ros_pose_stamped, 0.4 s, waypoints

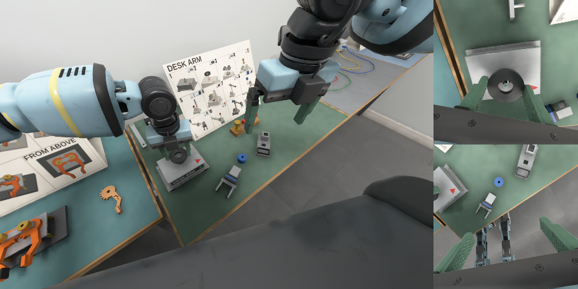R 386 -194 270, 0 0 -100, 0 -100 0, 110. L 484 40 94, -1 0 -100, 2 -100 0, 58. Base. Head -14 52. Camera 194 -18 484, 60 -15 -79, -24 -97 0
right_pose: {position: {x: 0.3859, y: -0.1944, z: 0.2698}, orientation: {x: -1.000, y: 0.000, z: 0.000, w: 0.000}}
right_gripper: {position: 0.1100}
left_pose: {position: {x: 0.4836, y: 0.0402, z: 0.0943}, orientation: {x: 1.000, y: 0.009, z: -0.004, w: 0.002}}
left_gripper: {position: 0.0582}
base: {forward: 0.0000, left: 0.0000, turn_left: 0.000}
head: {pan: -0.244, tilt: 0.904}

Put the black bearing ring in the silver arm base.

right_pose: {position: {x: 0.3858, y: -0.1944, z: 0.2698}, orientation: {x: -1.000, y: 0.000, z: 0.000, w: 0.000}}
left_pose: {position: {x: 0.4837, y: 0.0403, z: 0.0848}, orientation: {x: 1.000, y: 0.009, z: -0.004, w: 0.002}}
left_gripper: {position: 0.0482}
base: {forward: 0.0001, left: 0.0000, turn_left: 0.000}
